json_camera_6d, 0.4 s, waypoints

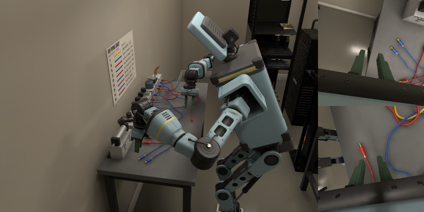R 195 6 1712, -7 99 8, -97 -9 24, 28. L -94 186 1184, -12 85 51, 21 -48 85, 28. Base. Camera 916, -4 -88 -48
{"right": {"position": [0.195, 0.006, 1.712], "rotation": [-0.242, 0.065, -0.968, -0.968, -0.088, 0.236], "gripper": 0.028}, "left": {"position": [-0.094, 0.186, 1.184], "rotation": [-0.969, -0.214, 0.122, 0.212, -0.479, 0.852], "gripper": 0.028}, "base": [0.000, 0.000, 0.000]}

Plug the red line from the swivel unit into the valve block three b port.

{"right": {"position": [0.211, 0.042, 1.692], "rotation": [-0.124, 0.072, -0.990, -0.992, -0.026, 0.122], "gripper": 0.028}, "left": {"position": [-0.094, 0.186, 1.184], "rotation": [-0.969, -0.214, 0.122, 0.213, -0.479, 0.852], "gripper": 0.028}, "base": [0.000, 0.000, 0.001]}
